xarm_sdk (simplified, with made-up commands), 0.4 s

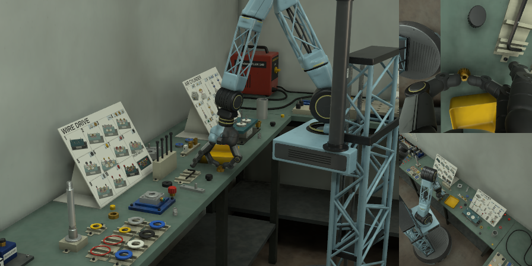R 393 249 17, 12 4 -99, 94 31 12, 11, tips 0 -21 157, 30 102 173, 0 14 158, -30 102 173. Base. Camera -812 2098 809, 55 -78 -28, -82 -57 -1
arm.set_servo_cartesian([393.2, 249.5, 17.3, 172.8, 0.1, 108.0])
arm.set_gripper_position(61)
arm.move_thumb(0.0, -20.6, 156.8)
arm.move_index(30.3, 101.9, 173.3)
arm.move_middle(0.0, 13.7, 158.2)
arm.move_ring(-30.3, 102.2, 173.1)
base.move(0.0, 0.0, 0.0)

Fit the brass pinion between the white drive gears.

arm.set_servo_cartesian([393.3, 250.0, 71.6, 172.7, 0.1, 108.1])
arm.set_gripper_position(0)
arm.move_thumb(0.0, -12.0, 153.7)
arm.move_index(30.3, 94.1, 175.9)
arm.move_middle(0.0, 1.5, 152.9)
arm.move_ring(-30.3, 94.4, 176.7)
